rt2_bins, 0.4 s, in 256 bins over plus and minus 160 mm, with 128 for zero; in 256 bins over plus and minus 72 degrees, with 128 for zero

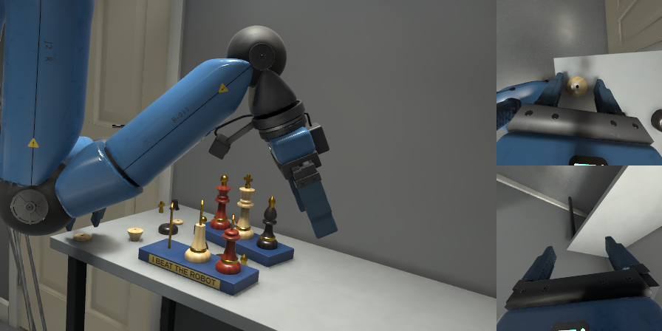R 375 -358 281, 41 -20 -89, 49 87 3, 94. L 293 369 43, -6 47 -88, 99 13 0, 59. Base. Camera -95 -835 467, 58 79 -19, 81 -57 10

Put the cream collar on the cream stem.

0 128 128 128 128 128 128 0 128 127 111 128 128 128 94 128 128 128
